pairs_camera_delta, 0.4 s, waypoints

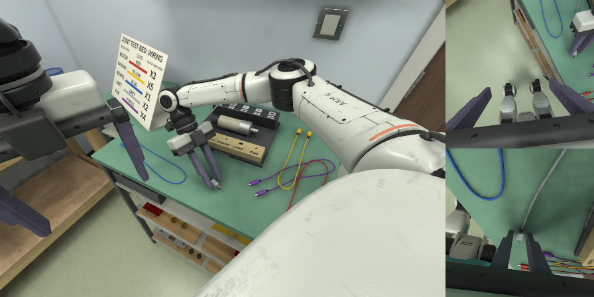R -31 95 578, 40 88 27, 72 -48 50, 28. L -188 70 284, 0 72 69, 76 -45 47, 128. Base. Head -40 44. Camera 492, 0 -72 -69

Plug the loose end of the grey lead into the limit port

R: position x=+0 y=+2 z=+3 rotation rx=+0.0 ry=+0.0 rz=+0.1 grip=-28 | L: position x=+0 y=+0 z=+0 | base forward=+0 left=+0 turn_left=+0.0
